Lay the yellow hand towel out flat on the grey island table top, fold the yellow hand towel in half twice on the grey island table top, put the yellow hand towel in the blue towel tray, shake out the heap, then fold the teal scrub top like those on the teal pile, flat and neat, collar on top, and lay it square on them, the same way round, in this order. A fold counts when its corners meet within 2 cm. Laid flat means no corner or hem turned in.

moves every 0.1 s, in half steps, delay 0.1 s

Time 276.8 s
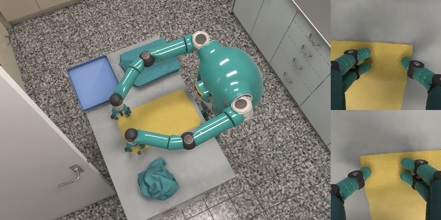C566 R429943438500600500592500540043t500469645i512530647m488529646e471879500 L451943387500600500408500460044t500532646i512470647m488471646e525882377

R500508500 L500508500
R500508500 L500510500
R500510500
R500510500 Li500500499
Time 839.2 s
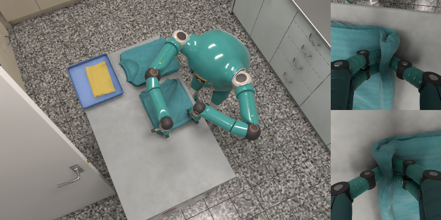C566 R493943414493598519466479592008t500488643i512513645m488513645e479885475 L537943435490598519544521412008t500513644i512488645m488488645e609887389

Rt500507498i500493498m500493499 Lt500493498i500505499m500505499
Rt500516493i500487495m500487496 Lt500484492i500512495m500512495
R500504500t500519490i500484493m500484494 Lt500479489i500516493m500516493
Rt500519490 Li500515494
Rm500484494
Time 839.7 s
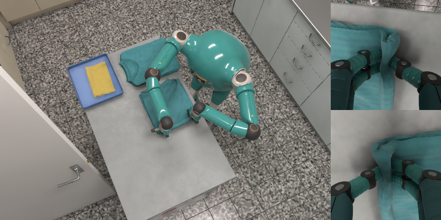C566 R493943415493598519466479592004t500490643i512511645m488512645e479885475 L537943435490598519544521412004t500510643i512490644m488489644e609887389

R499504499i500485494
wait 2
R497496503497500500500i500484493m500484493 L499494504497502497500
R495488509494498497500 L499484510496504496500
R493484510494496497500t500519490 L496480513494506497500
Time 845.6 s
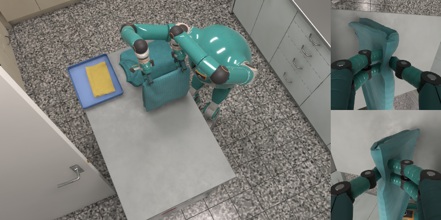C566 R476865455514592465463538585004t500489644i512510644m488510644e447854533 L520866474514592464537462415003t500511643i512490645m488490644e562822441

R499468499e510468504 L499466499e506464505
R497486494501500499500e509476505 L496482496501500499500e506470503
R495504493 L496498496
R496508496501500499500 L498504496501500499500
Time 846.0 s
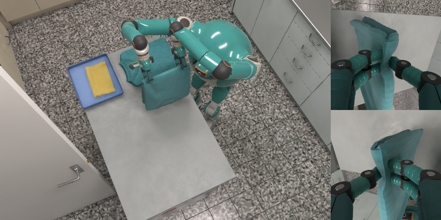C566 R476860454514593465463538585004t500489643i512510644m488510644e449848534 L519860474514593465537462415003t500511643i512490645m488490644e563816442

L500504497
R501492501
hold
hold
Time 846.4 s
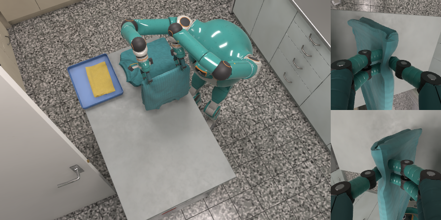C566 R475861454515593466463537585004t500489643i512509644m488510644e449849533 L519861473515593465537462415003t500511643i512490645m488490644e563817441

R493492505496508499500 L494492492496508499500e503492506
R486486509493516499500e495500523 L489486482491518498500e508486510
R482482514490520499500 L491482481490520499500e512482511
R482484514491520498500 L492484479490520499500e513484506
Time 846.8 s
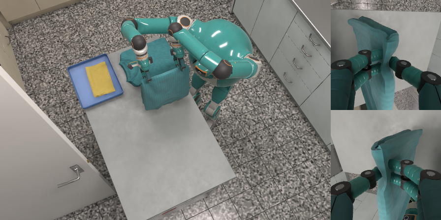C566 R473859455513591461470541586003t500489643i512509644m488510644e448849537 L518859471513591461529459414003t500511643i512490645m488490644e564814443

R482480511491520498500 L492484479490520499500e516480509
R482482511490520499500 L491486481491520498500e520476513
R482486511490518499500i500486494 L492488479491520498500e520478513
R482484511489518498500 L491484481490520499500e520476513
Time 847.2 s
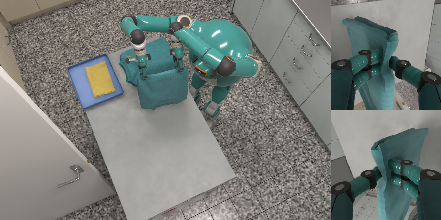C566 R470856457508589455482546587003t500489643i512509644m488510644e447848541 L516856467508589455518454413003t500511643i512490645m488490644e567811444

R481484509491520498500 L492484479490520499500
R483484509491518498500m500485494 L493484481490518499500
R489494506496512499500 L496494486
R496496502t500520489 L498496496497504500500
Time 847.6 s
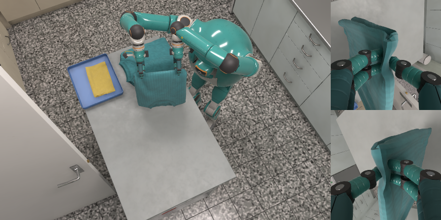C566 R465853459503585447496553585003t500489643i512509644m488510644e447848548 L514853462502585447504447415003t500511643i512491645m488490644e570808445

hold
hold
L500500500
hold
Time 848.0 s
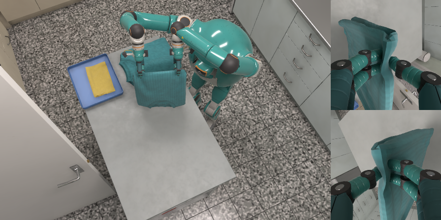C566 R465852459502585447497553585003t500489643i512509644m488510644e447848547 L514853461501585447503447415003t500511643i512491645m488490644e571808445

hold
R499498501
hold
hold
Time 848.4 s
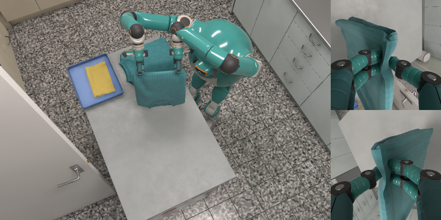C566 R465852459502585447496553585003t500489643i512509644m488510644e447848548 L514853461501585447503447415003t500511643i512491645m488490644e570808445

hold
hold
hold
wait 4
R498494496494508500500 L495494482496508499500
